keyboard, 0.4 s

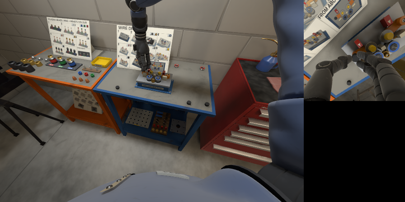R -60 422 641, 0 100 0, 54 0 -84, 12, tips 0 -17 177, 15 16 178, -15 17 179. Base. Camera 535, 0 77 63, 100 0 0

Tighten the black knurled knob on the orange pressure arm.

> d3 e43 x12 thumb 0 1 0 middle 0 -2 0
